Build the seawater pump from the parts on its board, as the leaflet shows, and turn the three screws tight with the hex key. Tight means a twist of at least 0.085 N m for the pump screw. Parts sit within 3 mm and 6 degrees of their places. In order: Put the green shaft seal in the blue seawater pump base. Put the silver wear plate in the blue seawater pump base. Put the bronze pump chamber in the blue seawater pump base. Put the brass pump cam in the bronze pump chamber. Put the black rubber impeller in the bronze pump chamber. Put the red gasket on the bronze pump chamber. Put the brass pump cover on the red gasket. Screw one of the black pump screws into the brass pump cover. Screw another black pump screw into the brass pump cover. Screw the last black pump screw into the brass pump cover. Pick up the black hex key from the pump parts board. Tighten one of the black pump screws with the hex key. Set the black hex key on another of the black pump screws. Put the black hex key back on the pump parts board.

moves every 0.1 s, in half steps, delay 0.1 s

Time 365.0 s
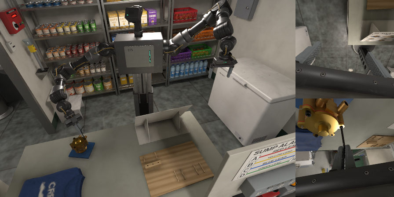C539 R377712420550571450571500571005e327645513 L609637470500600500400500497110e613552531

R500504500501534502500
R500504500500534500500
R499502498500534500500
R499500498500534500500
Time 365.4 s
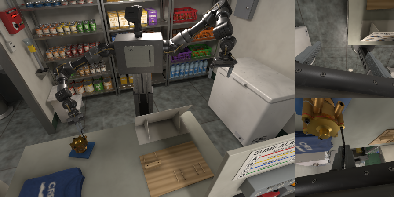C539 R377712421536572440585500552005e326645516 L609637470500600500400500497110e613552531

R499502498500534500500
R497502499499534498500
R499504498500534500500
R499504498500534500500
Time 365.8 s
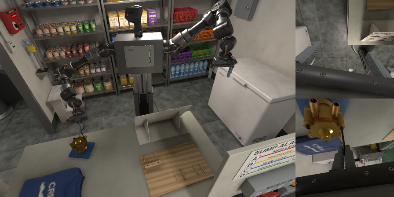C539 R377712421520572433596500528005e327649517 L609637470500600500400500497110e613552531

R497504499500534500500
R498504501500534500500
R497504499503534501500
R497506499503534501500
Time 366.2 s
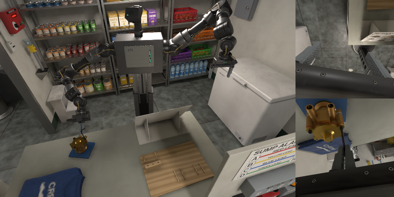C539 R377712420504571430600500505005e330653515 L609637470500600500400500497110e613552531

R496506502500530500500
R498500501500492500500
hold
hold
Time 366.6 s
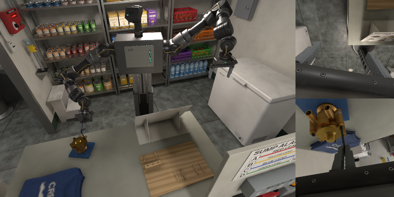C539 R377712420499571430600499498005e330654515 L609637470500600500400500497110e613552531

hold
hold
R500500500501502502500
R500502500501510502500
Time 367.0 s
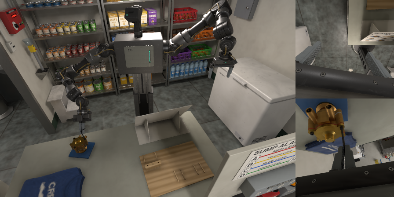C539 R377712420501571430600499500005e330654515 L608637470500600500400500497110e613552531

R498504501500518500500
R498506501500524500500
R498508501500522500500
R498508501501514502500
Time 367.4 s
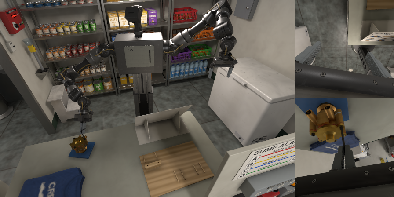C539 R377712420492571430599499488005e332657513 L609637470500600500400500497110e613552531

hold
hold
R498508501502494499500
R498508501502488499500
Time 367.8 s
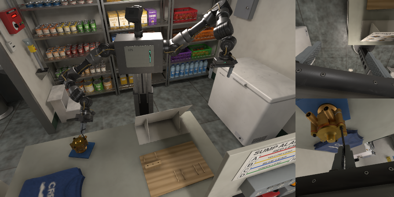C539 R377712420489571430599500485005e332658513 L609637470500600500400500497110e613552531

R498502501503488501500
R498498501
R500492500
R500486500
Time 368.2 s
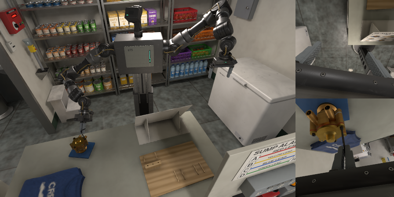C539 R377712420494571430600500491005e331656513 L608637470500600500400500497110e613552531

R498476501500500500500
R498466501
R497454499496496502500
R499448498494492507500
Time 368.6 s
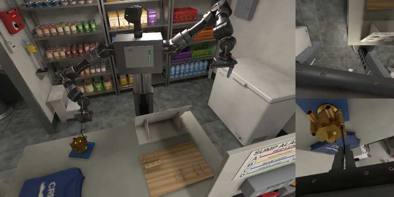C539 R377711420495573432600499492006e331654512 L608637469500600500400500497110e613552531

R501466502497482514500
R505492502500472520500
R501502497500466520500
R499504498500464520500
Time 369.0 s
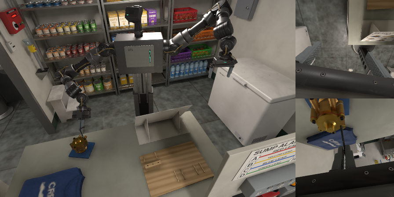C539 R377704420497571430599510506005e329651513 L609637471500600500400500497110e613552531

R500504500500464520500
R503500501501464522500
R505500502501466522500
R503500501500466520500
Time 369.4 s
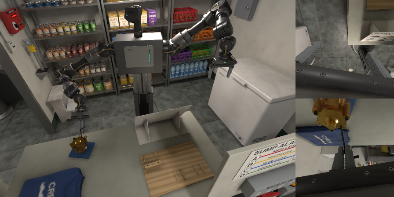C539 R377705420504571430594522528005e328649514 L608637470500600500400500497110e613552531

R500504500500466520500
R499504498501466522500
R500504500501464522500
R500502500500464520500
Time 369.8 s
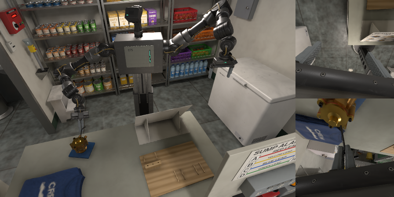C539 R378706420511573432578536551005e327647514 L608637470500600500400500497110e613552531

R501502502500466520500
R503502501500466520500
R503502501496466521500
R500502500494464520500
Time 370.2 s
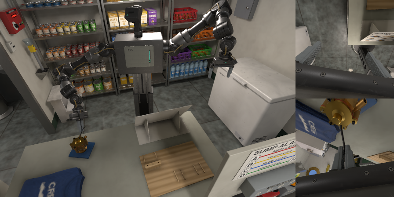C539 R378706420516574435561544566005e327645514 L609637470500600500400500497110e613552531

R499502498493464518500
R501500497492466517500
R502502499490466517500
R500502500490464517500
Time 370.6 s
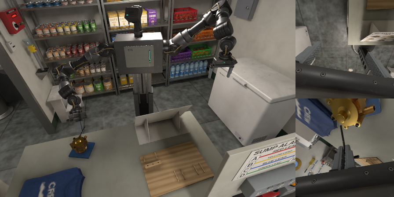C539 R378707420523574436533556576005e326644515 L608637470500600500400500497110e613552531

R500502500490464517500
R500502500490464517500
R503502501491466519500
R503502501491466519500
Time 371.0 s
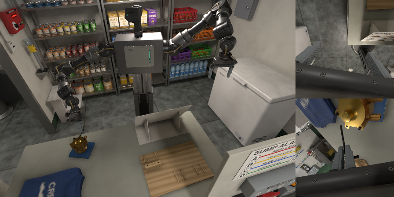C539 R378707420529573438510563577005e325643515 L609637470500600500400500497110e613552531

R502502499493464518500
R500502500492464517500
R500502500492464517500
R501502502490466517500
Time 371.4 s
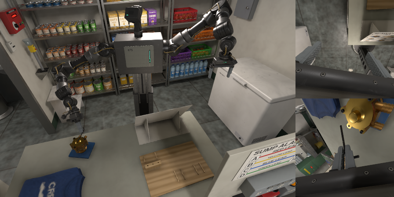C539 R378708420535573442480567572005e325642514 L609637470500600500400500497110e613552531

R501502502488466518500
R501504502486466517500
R500502500485466515500
R500500500484466513500
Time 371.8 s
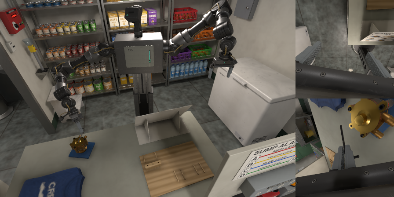C539 R378708420540573444456569558005e325642513 L609637470500600500400500497110e613552531

R502498499484466513500
R502502499482466514500
R502502499482466514500
R501502502484466513500
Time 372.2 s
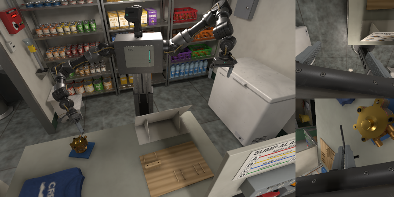C539 R379709420546571446437569537005e325642513 L609637470500600500400500497110e613552531

R501500502484466513500
R501502502484466513500
R500504500482466514500
R500504500482466514500
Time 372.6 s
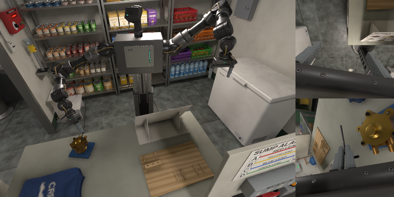C539 R379709420551570450426566516005e326642512 L609637470500600500400500497110e613552531

R500504500482466514500
R501502502484466513500
R501502502483466512500
R500502500479466511500
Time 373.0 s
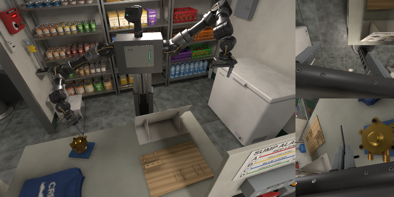C539 R379710420557569455419557486005e327642509 L608637470500600500400500497110e613552531

R500500500479468511500
R501502502476470510500
R502500499475468509500
R500502500475468509500
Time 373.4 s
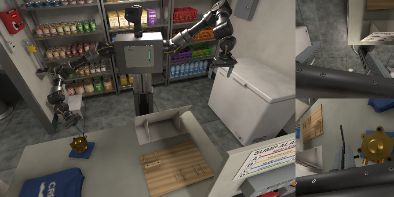C539 R379710420561567457421548463005e327642509 L609637470500600500400500497110e613552531

R499500498475468509500
R503502501475470509500
R503502501477470508500
R501502502475468509500
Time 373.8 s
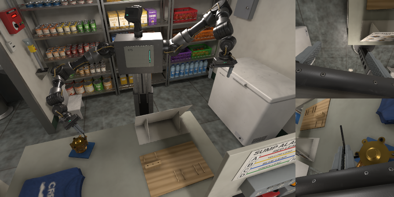C539 R379710420567563460430534437005e328642506 L609637470500600500400500497110e613552531

R501500502475468509500
R500500500476468510500
R501500502478470510500
R500502500477470508500
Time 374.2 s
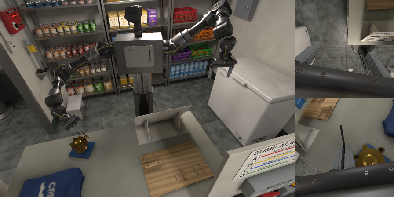C539 R379711420571561465445517418005e329642503 L608637470500600500400500497110e613552531

R501504502481474506500
R500500500483478505500
R498500501489484505500
R498500501493490503500
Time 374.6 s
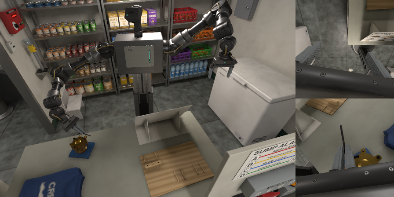C539 R379711420574560470459504409005e330641500 L609637470500600500400500497110e613552531

R501500502
hold
hold
hold
